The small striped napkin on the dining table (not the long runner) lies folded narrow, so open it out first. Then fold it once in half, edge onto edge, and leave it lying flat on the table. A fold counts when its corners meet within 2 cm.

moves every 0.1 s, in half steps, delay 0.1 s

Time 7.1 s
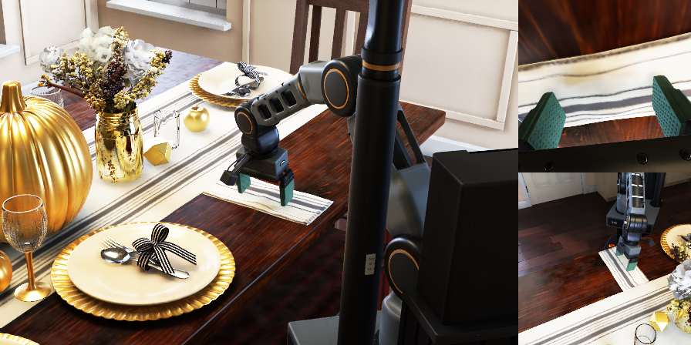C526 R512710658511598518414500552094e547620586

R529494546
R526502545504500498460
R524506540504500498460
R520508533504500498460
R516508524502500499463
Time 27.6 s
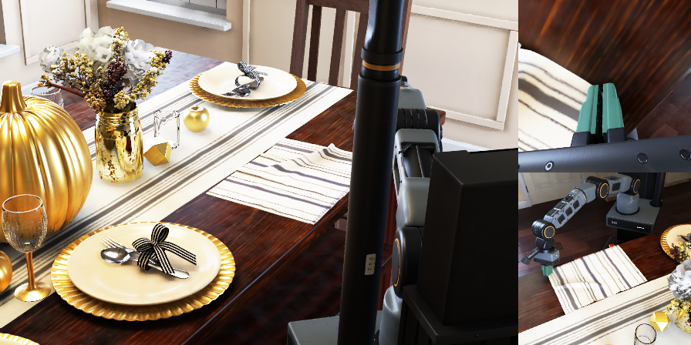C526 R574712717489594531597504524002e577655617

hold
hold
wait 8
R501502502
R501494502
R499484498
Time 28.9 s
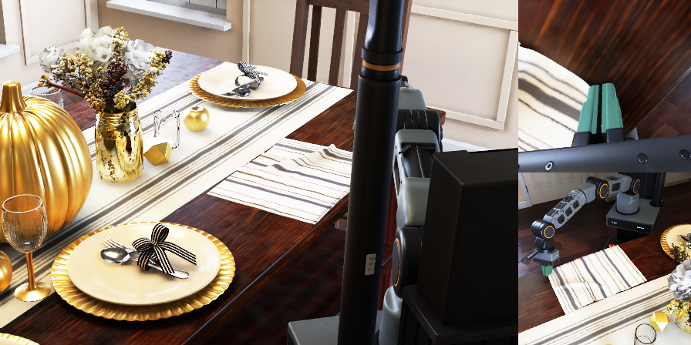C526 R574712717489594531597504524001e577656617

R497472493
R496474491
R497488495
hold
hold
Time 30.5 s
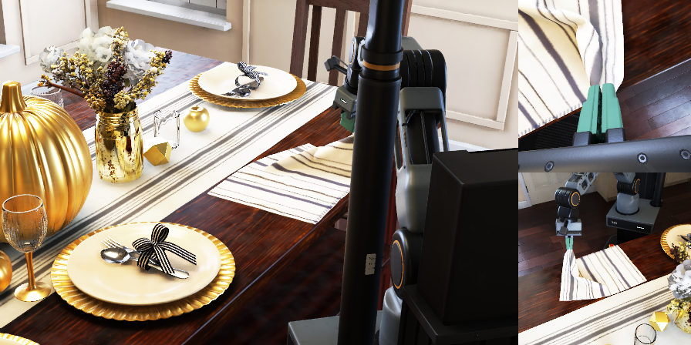C526 R557684690490595531568484572001e570618593

R457508410505450482500
R458518407505450482500
R460528408503448483500
R463534409503450483500
R467544412503454483500
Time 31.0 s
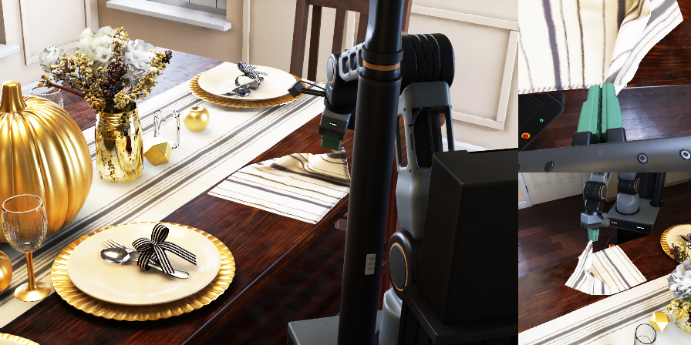C526 R545686666491595530524473593001e568607574

R470550415504456485500
R474558422503460488500
R475562430501466488500
R479560443500476491500
R482552453500486496500
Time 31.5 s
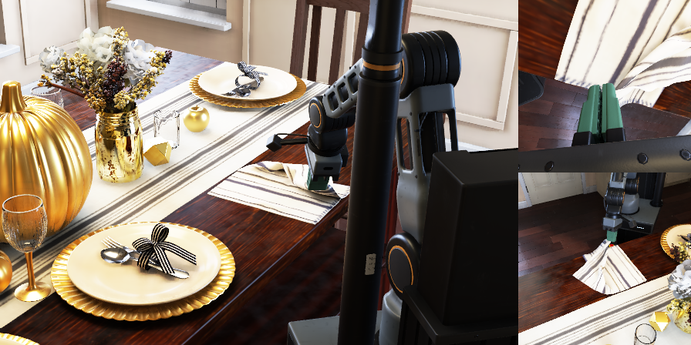C526 R537700644492595530484469594001e566604565

R485544463
R487536473
R494520487500500500500
R497506495
hold
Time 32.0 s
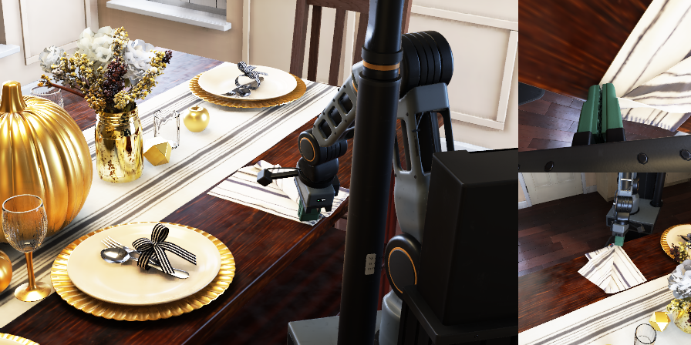C526 R533711635493595530477469592001e564604566

hold
R501500502500500500516
hold
hold
hold
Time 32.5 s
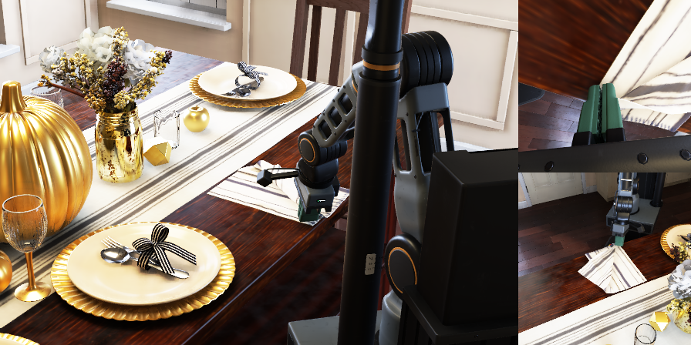C526 R533711635492595530477469592001e564604566

hold
hold
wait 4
R500498500
R500492500
R500486500
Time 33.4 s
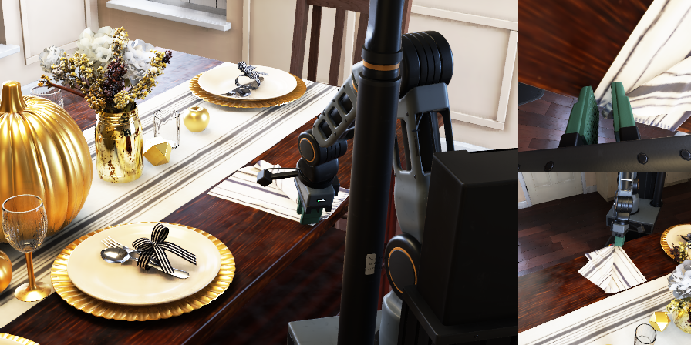C526 R533710635493595530477469592017e564604566

R500480500
R500478500
R500486500
hold
R500500500
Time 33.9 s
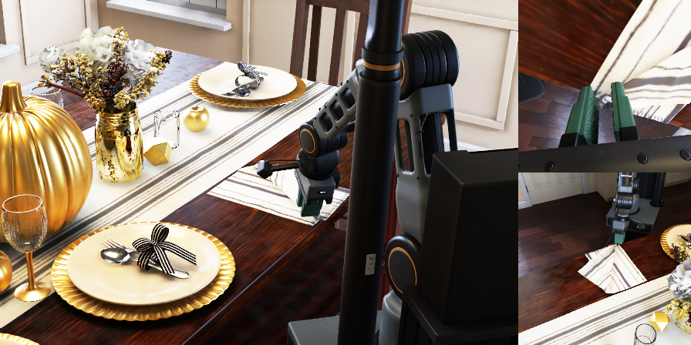C526 R533706635492595530477469592017e565603563

hold
R500498504500502500516
R505488529496516506500
R510476557492530511500
R515472582490544516500
R517474596489552519500
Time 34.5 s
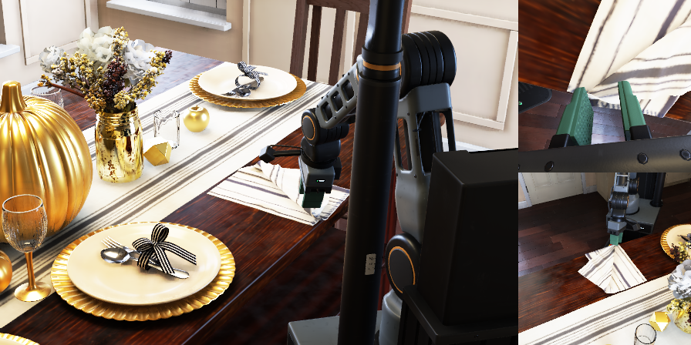C526 R535703643492596527493472596033e565604566

R521480603487556519500
R522486607485556520500
R522498607487554519500
R524508606488550517500
R523518600490546516500
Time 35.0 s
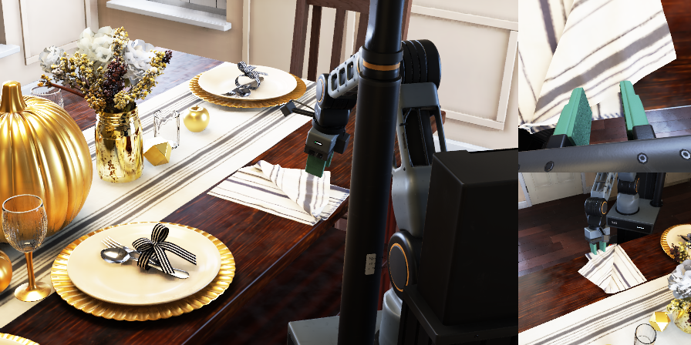C526 R540699671487597521545487588033e564613585

R522526592492542515500
R518530578493536512500
R516532566494530510500
R513528554495524509500
R510524540496518506500
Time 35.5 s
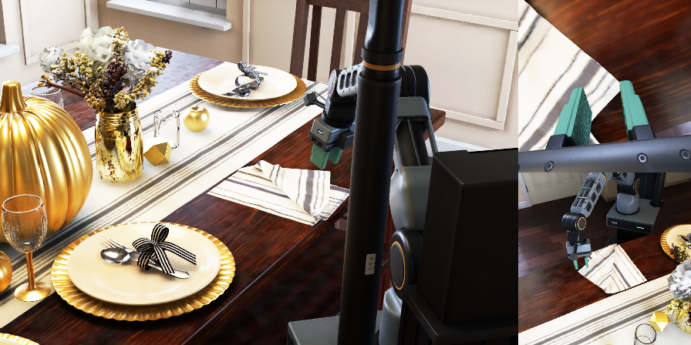C526 R546707693482597517573501568033e566630604

R505514520499510503500
R501506506
hold
hold
R498506496
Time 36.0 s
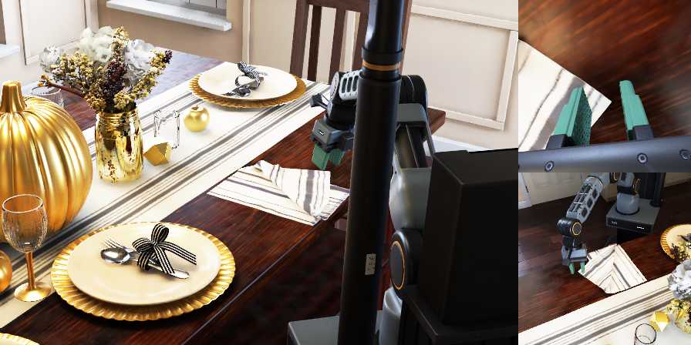C526 R547709697481597518578504563033e566636608

R497510493
R497512493
R497510495
R499508498
R500506500
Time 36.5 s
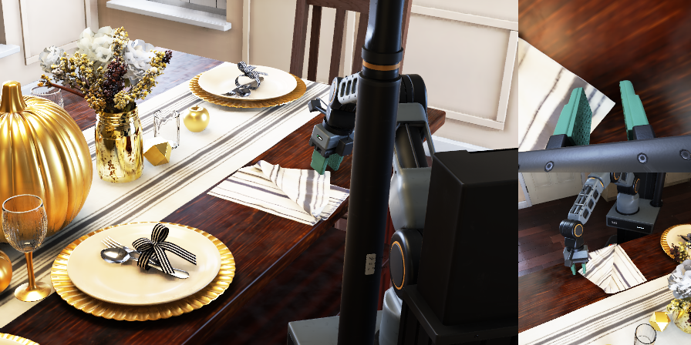C526 R546711696481597518578503563033e566636607

R500504500
R500502500
hold
hold
R500504500
R500506500
hold
hold
R500506500500500500467
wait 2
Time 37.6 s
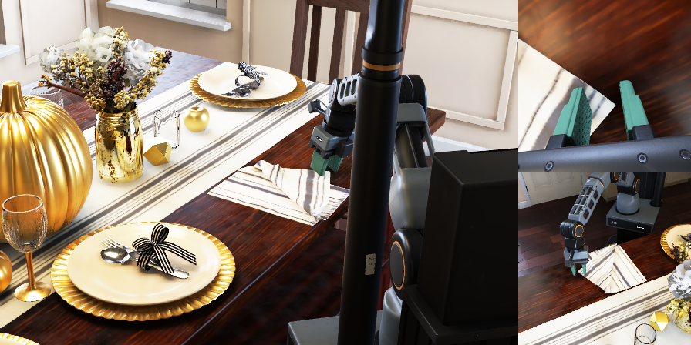C526 R546712696482597518577503563033e566636608

hold
R500506500
hold
hold
hold
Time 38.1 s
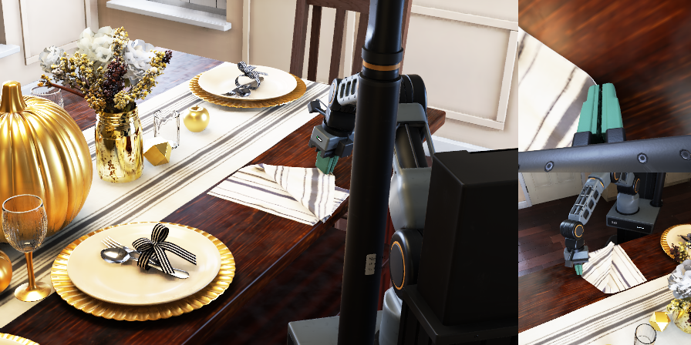C526 R546712695481597518578503563001e566636608

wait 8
R500502500
R500494500
R497482499
R494472496
R493476495
R496490495
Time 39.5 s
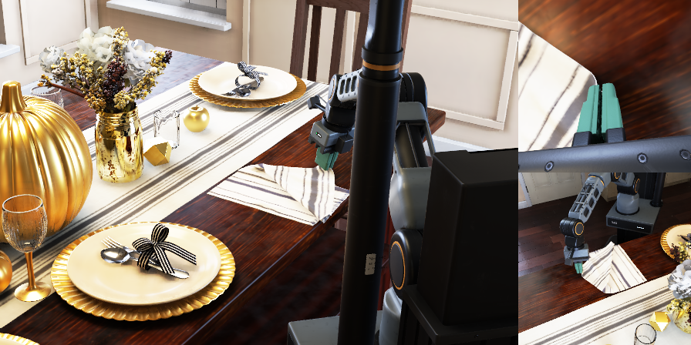C526 R545709695481597518578503563001e566634606

hold
hold
hold
R487474495499504498500
R471450490499506494500
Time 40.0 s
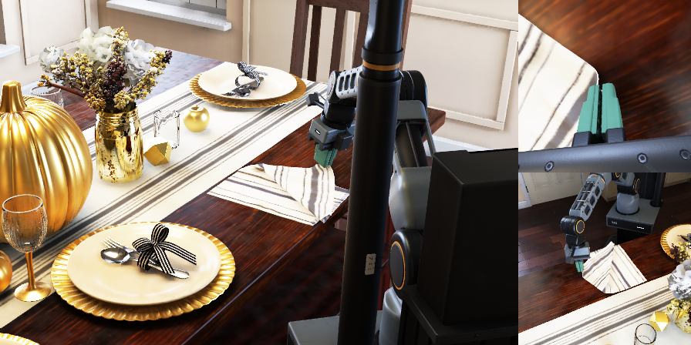C526 R545707695481597518577503563001e565633606

R451434481500508491500
R437436475499510489500
R425438469500512487500
R420448467499512485500
R416466463499512485500
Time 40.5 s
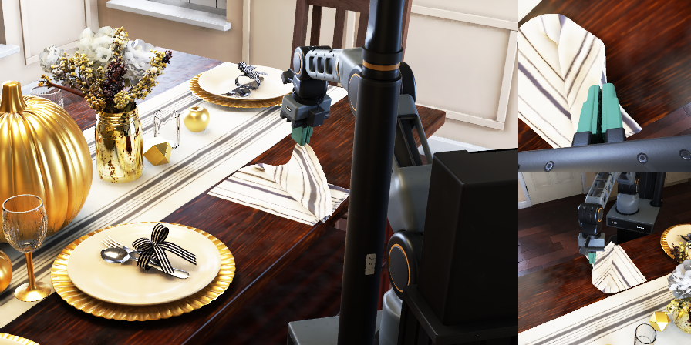C526 R529691688493598519583495556001e558628600

R410484461499512485500
R410506461499512485500
R411522463499512485500
R411534463499512485500
R416540463499512485500
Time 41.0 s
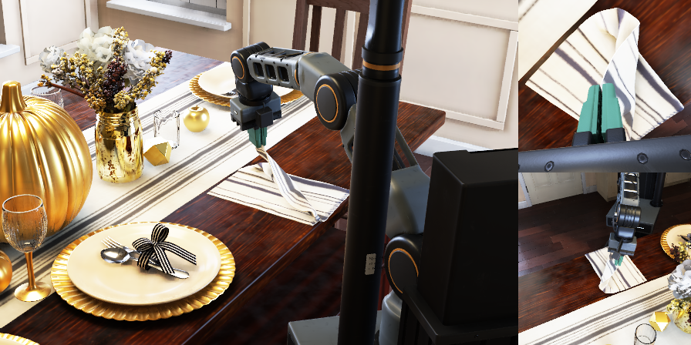C526 R505690678509598519587483546001e545631597

R426552467500512487500
R435560471499510489500
R447558477499506494500
R457552481500502496500
R466542485
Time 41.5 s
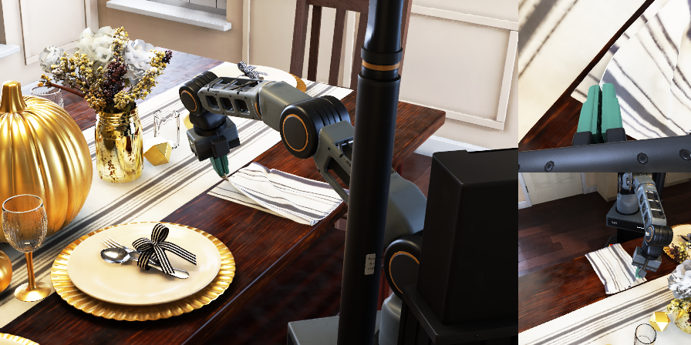C526 R487704671521596517589474539001e531644597

R475536490
R486520494
hold
hold
R501500502500502500500
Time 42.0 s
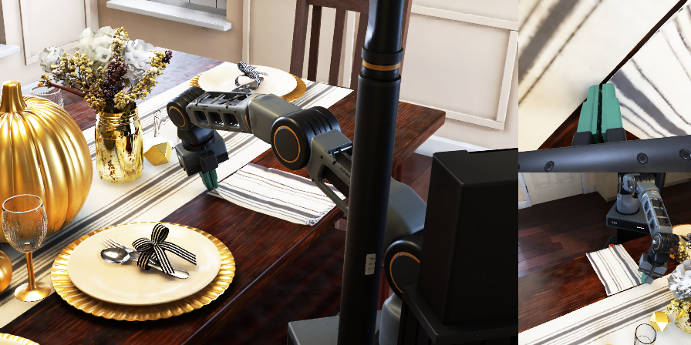C526 R483710669521596517588474539001e527649597

hold
hold
R502500499500500500516
hold
hold
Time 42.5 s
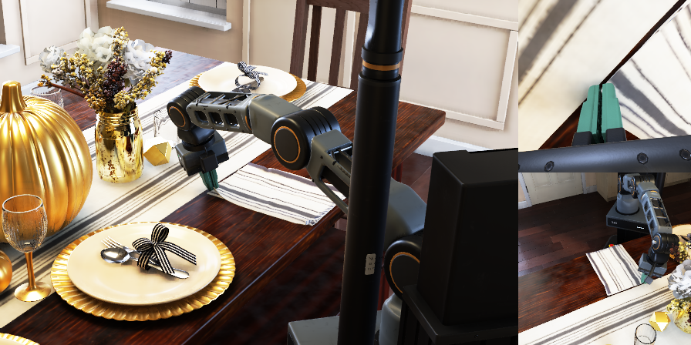C526 R483710669521596517589474538001e527650597

hold
hold
hold
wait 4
R500498500
R500492500
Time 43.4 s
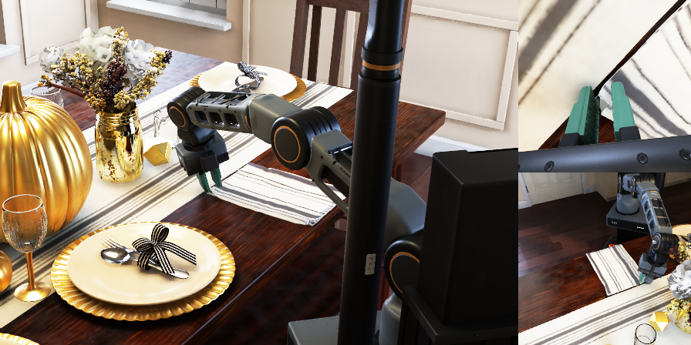C526 R483710669521596517589474538017e527649597

R500486500
R500476500
R502466499
R504450494
R511436486
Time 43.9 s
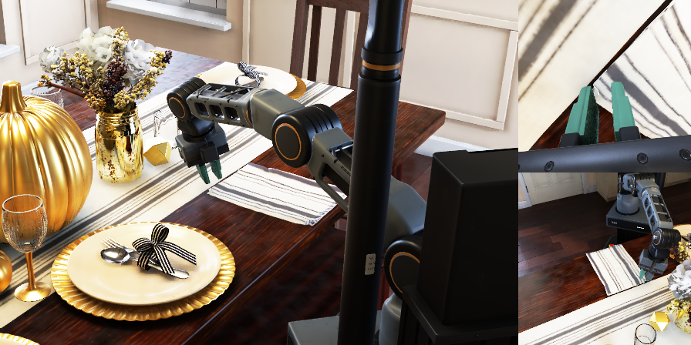C526 R483704669521596517589474538017e527648597

R520426473
R532418460
R541422447
R546430438
R546444438
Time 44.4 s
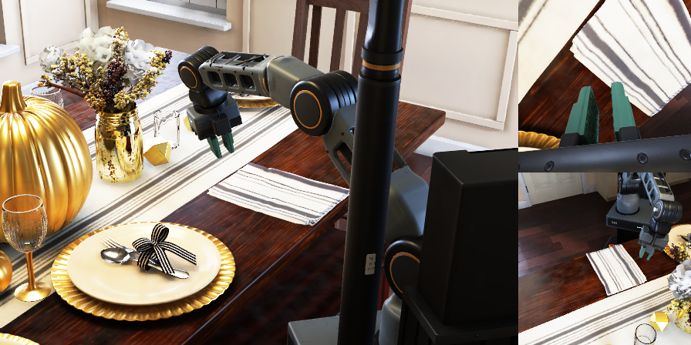C526 R491684658521596517589474538017e534630588

R542460444
R533478458
R521490470
R509498487
hold
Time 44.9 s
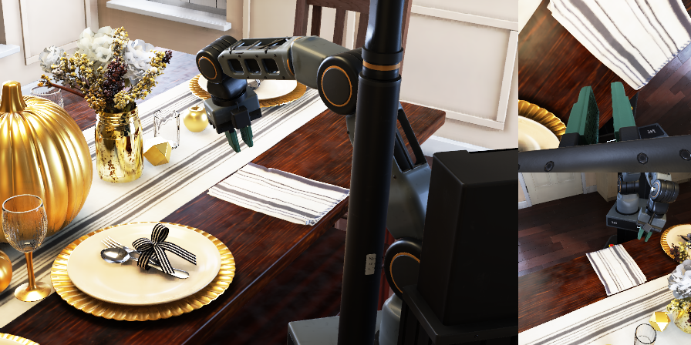C526 R499677647521596517589474538017e544615576

R500500500
hold
R503500496
R514500482
R527498465
R538498449
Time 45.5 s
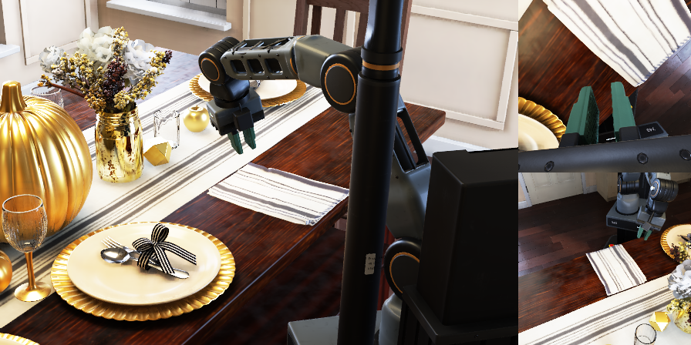C526 R501677644521596517589474538017e546613575

R542500444
R544500443
R542498444
R535498452
R530500461
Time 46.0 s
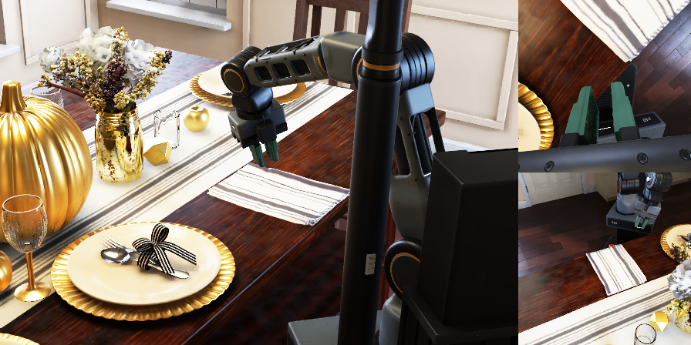C526 R512676629521596517589474538017e556605563

R526500467
R520500473
R511500486
R505500496
hold
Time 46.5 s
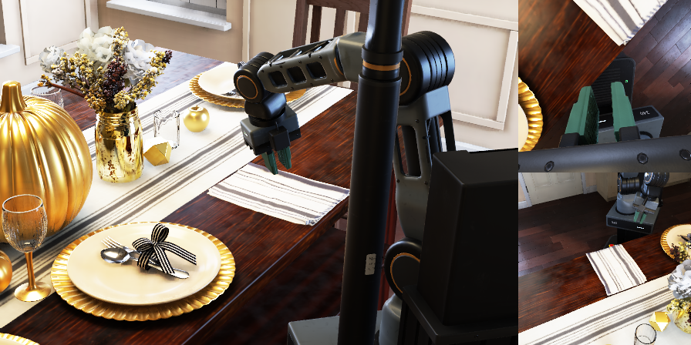C526 R517677623521596517589474538017e562602556

hold
R498500501500500500540
R500500500500500500540
R500500500500500500540
R500500500500500500540
R500500500500500500540
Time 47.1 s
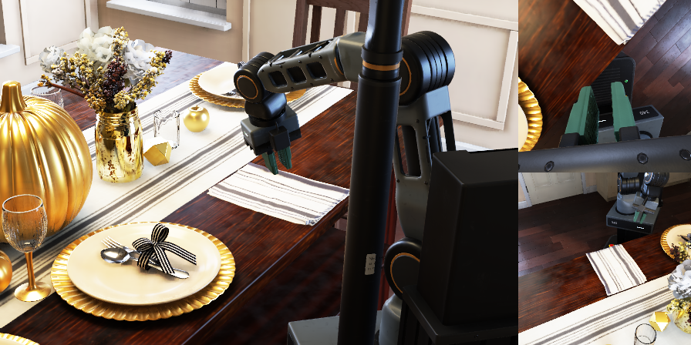C526 R517677623521596517589474538017e562602556

R500500500500500500540
R500500500500500500540
R500500500500500500540
R500500500500500500540
R500500500500500500533
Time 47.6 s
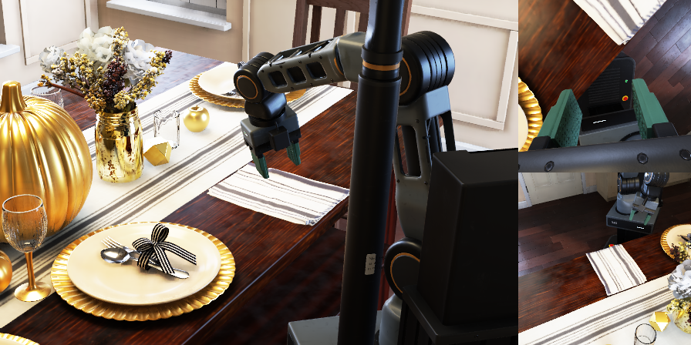C526 R517677623521596517589474538060e562602556

hold
hold
hold
hold
hold
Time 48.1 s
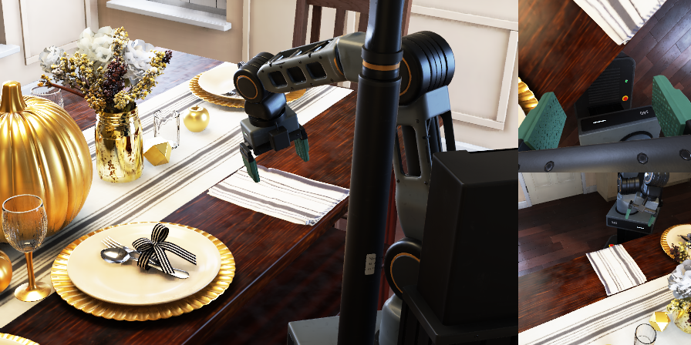C526 R517677623521596517589474538093e562602556

hold
hold
hold
hold
hold
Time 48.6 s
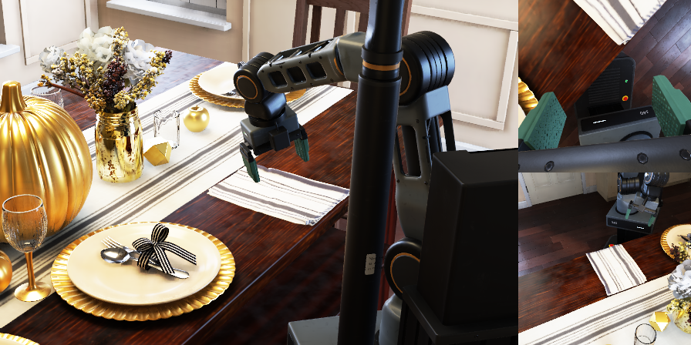C526 R517677623521596517589474538093e562602556

hold
hold
hold
hold
hold
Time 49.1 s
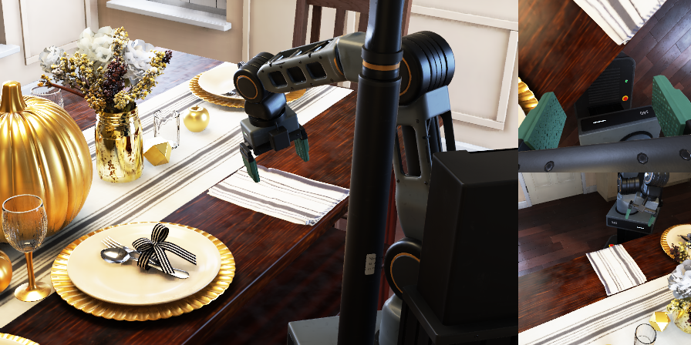C526 R517677623521596517589474538093e562602556

done
